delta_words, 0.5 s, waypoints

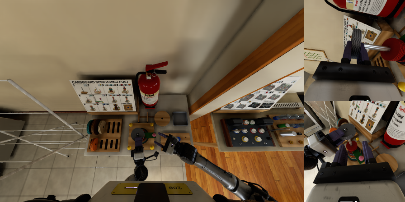R 40 631 9, -85 29 43, 45 -1 89, 42. L -82 670 5, -12 -1 99, -1 100 1, 18. Base. Head 0 69. Camera 913, 0 93 36, 100 0 0

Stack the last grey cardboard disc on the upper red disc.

R right 0 L down 12 tipaway 0 close 6 B500500500
